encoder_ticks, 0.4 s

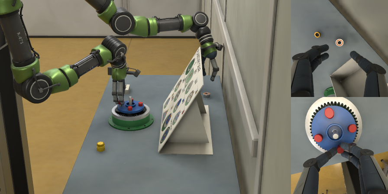R joints -49 4 102 20 -78 142, 349 134 92, 1 -10 -99, -3 -99 10, 7, tips 0 -13 145, 12 11 146, -12 10 146. L joints 24 38 53 39 -79 104, 680 418 103, 0 0 -100, 67 -74 0, 51, tips 0 35 145, 12 -34 146, -12 -33 147. Torso joints 713. Base. Camera 748 -1570 852, -16 91 -39, 99 16 -2
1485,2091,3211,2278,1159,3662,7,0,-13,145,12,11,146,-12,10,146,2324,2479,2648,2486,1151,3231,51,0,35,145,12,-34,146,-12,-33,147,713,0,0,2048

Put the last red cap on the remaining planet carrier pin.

1484,2089,3200,2279,1171,3658,0,0,-2,140,12,1,143,-12,2,143,2324,2479,2648,2486,1151,3231,52,0,34,145,12,-34,146,-12,-34,147,713,0,0,2048
